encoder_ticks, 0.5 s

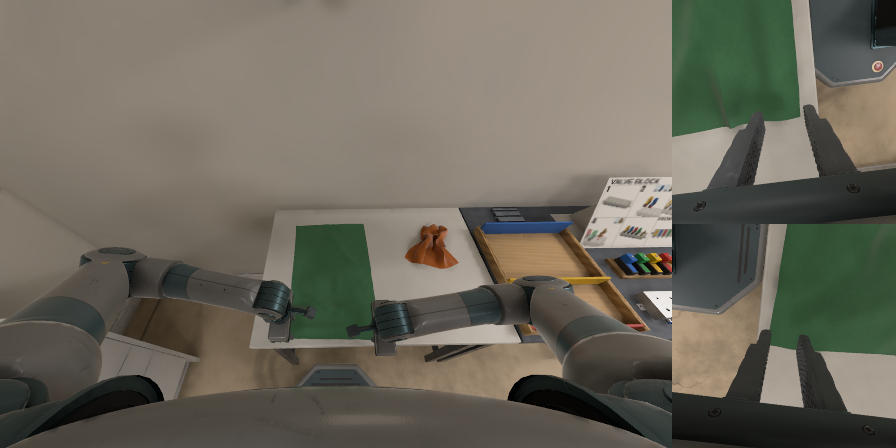R joints 38 35 -98 132 -154 93 8, 294 -122 49, 13 0 -99, 99 2 13, 30. L joints 50 38 -105 129 39 -83 10, 308 146 47, 0 0 -100, -100 -2 0, 45. Torso joints 927. Base. Head 0 52. Camera 130 0 817, 61 0 -79, 0 -100 0
2485,2446,930,3552,295,3107,2142,30,2612,2475,854,3514,2497,1107,2166,45,927,0,0,2048,2047,2639

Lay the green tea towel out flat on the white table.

2529,2449,974,3574,407,3130,2129,30,2652,2485,867,3555,2544,1082,2174,45,928,0,0,2048,2048,2639
